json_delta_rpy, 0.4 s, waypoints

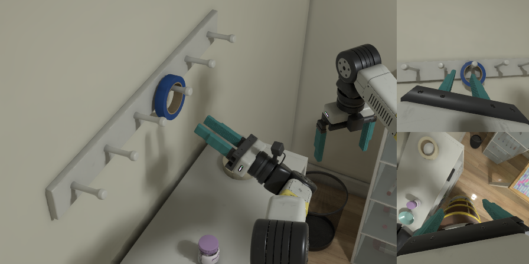R 494 -156 302, 0 0 -100, 0 -100 0, 110. L 599 159 377, 72 61 33, 69 -67 -26, 42. Camera -504 525 1427, 70 -22 -68, -30 -95 0

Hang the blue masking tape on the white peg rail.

{"right": {"position": {"x": 0.0, "y": 0.2, "z": 0.0}, "rotation": {"roll": 0.0, "pitch": -0.1, "yaw": 0.0}}, "left": {"position": {"x": -1.8, "y": -0.4, "z": -0.8}, "rotation": {"roll": 0.0, "pitch": -0.2, "yaw": 0.1}}}
